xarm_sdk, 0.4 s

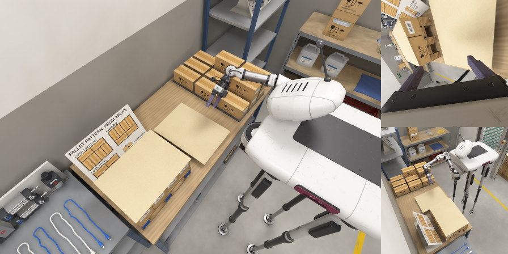R 572 -132 1106, 7 71 -70, -1 -70 -71, 107. Base. Camera 173 598 2081, 34 -45 -83, -79 -61 0
arm.set_servo_cartesian([571.8, -131.6, 1106.3, -134.7, -2.4, -2.9])
arm.set_gripper_position(826)
base.move(0.0, 0.0, 0.0)

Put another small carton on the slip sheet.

arm.set_servo_cartesian([554.6, -242.0, 1114.0, -153.5, -3.3, -2.7])
base.move(-0.2, -0.1, 0.0)
